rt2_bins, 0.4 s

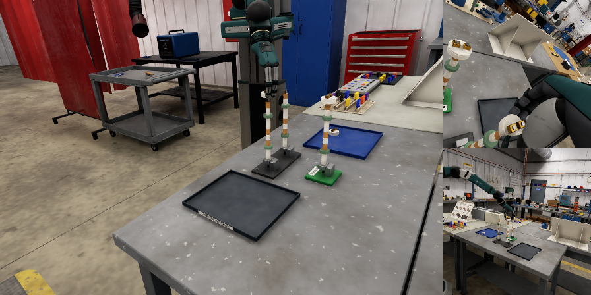R 661 489 268, 1 -1 -100, 78 63 0, 33, tips 15 22 124, 21 69 125, 5 71 125. Base. Camera 1386 901 473, -69 -59 -42, -62 78 -8

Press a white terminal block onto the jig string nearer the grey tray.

0 129 127 126 128 128 128 209 128 128 128 128 128 128 128 128 128 128 128 128
